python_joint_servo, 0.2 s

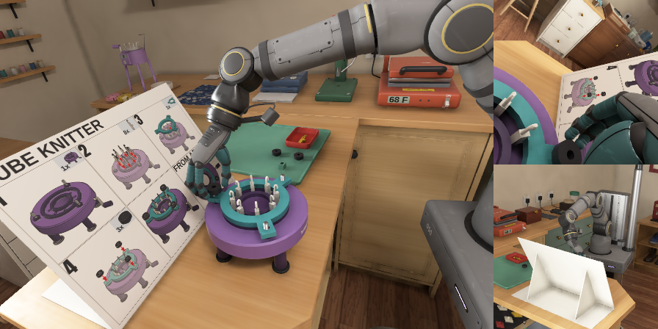R joints 6 34 2 71 35 58 -71, 598 50 123, 0 0 -100, 62 78 0, 32, tips 13 16 105, 18 61 106, 4 62 105. Torso joints 539. Base. Camera 419 448 425, 23 -82 -52, -97 -20 -11
arm.servo_j([0.111, 0.592, 0.040, 1.238, 0.602, 1.006, -1.235])
arm.gripper.move(0.032)
arm.move_thumb(0.013, 0.016, 0.105)
arm.move_index(0.018, 0.061, 0.106)
arm.move_middle(0.004, 0.062, 0.105)
torso.move(0.539)
base.move(0.000, 0.000, 0.000)

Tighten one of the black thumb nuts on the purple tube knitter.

arm.gripper.move(0.023)
arm.move_thumb(0.013, 0.021, 0.105)
arm.move_index(0.018, 0.054, 0.106)
arm.move_middle(0.004, 0.057, 0.105)
